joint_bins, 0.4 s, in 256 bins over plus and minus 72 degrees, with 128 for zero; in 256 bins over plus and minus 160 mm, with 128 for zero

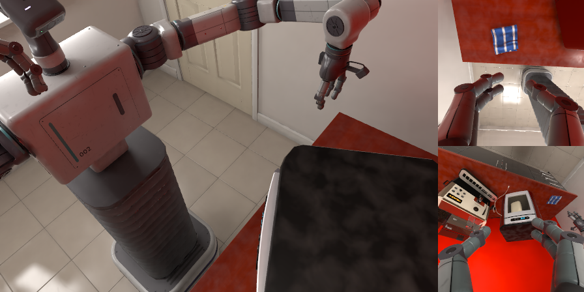R joints 138 43 -58 107 122 -116 -29, 337 -160 1598, 47 17 -86, -34 94 0, 69, tips 0 -44 146, 12 43 146, -12 43 147. L joints 95 68 -73 79 -93 109 -80, 520 468 1228, 1 0 -100, 0 -100 0, 36, tips 0 33 145, 12 -20 146, -12 -20 147. Torso joints 356. Camera 763 -191 1868, -46 42 -78, 75 65 -9

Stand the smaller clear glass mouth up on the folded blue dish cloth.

125 127 128 127 126 128 127 141 128 128 128 128 128 128 128 128 128 123 126 132 126 126 129 127 74 128 128 128 128 128 128 128 128 128 154
